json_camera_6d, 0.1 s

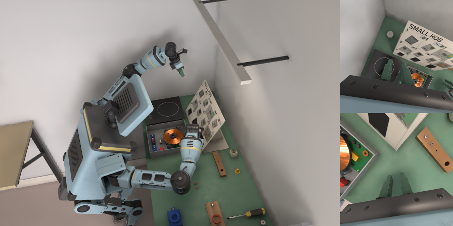R 149 236 1717, 11 68 73, 91 23 -35, 22. L 78 -260 1875, 35 61 71, 35 61 -71, 22. Base. Camera 1454, -8 -72 -68
{"right": {"position": [0.149, 0.236, 1.717], "rotation": [0.399, -0.698, 0.594, 0.911, 0.227, -0.345], "gripper": 0.022}, "left": {"position": [0.078, -0.260, 1.875], "rotation": [0.867, -0.499, 0.000, 0.352, 0.613, -0.707], "gripper": 0.022}, "base": [0.000, 0.000, 0.000]}

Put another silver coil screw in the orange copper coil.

{"right": {"position": [0.193, 0.248, 1.710], "rotation": [0.166, -0.742, 0.649, 0.982, 0.062, -0.181], "gripper": 0.022}, "left": {"position": [0.078, -0.260, 1.875], "rotation": [0.867, -0.498, 0.000, 0.352, 0.613, -0.707], "gripper": 0.022}, "base": [0.000, 0.000, 0.000]}
